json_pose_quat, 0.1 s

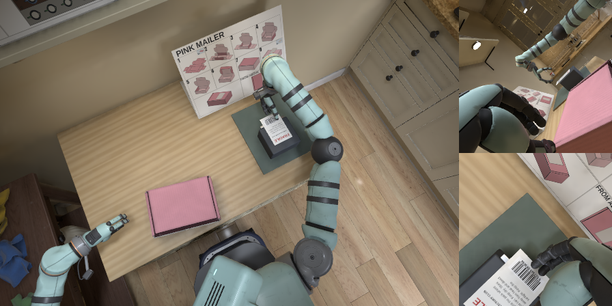R 554 -365 1018, -73 0 -68, 68 0 -73, 58, tips 12 4 105, 18 75 106, 3 75 105. L 438 243 1015, 15 -55 -82, -21 79 -57, 17, tips 13 -25 105, 18 -54 105, 4 -54 105. Base. Camera 262 -54 1940, 24 -12 -96, -45 -89 0
{"right": {"position": [0.554, -0.365, 1.018], "rotation": [0.280, -0.647, -0.651, 0.282], "gripper": 0.058, "thumb": [0.012, 0.004, 0.105], "index": [0.018, 0.075, 0.106], "middle": [0.003, 0.075, 0.105]}, "left": {"position": [0.438, 0.243, 1.015], "rotation": [0.042, -0.126, 0.945, -0.298], "gripper": 0.017, "thumb": [0.013, -0.025, 0.105], "index": [0.018, -0.054, 0.105], "middle": [0.004, -0.054, 0.105]}, "base": [0.000, 0.000, 0.000]}

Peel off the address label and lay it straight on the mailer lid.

{"right": {"position": [0.567, -0.369, 1.004], "rotation": [0.276, -0.645, -0.656, 0.279], "index": [0.018, 0.074, 0.106]}, "left": {"position": [0.438, 0.243, 1.014], "thumb": [0.013, -0.024, 0.105], "index": [0.018, -0.055, 0.106]}}
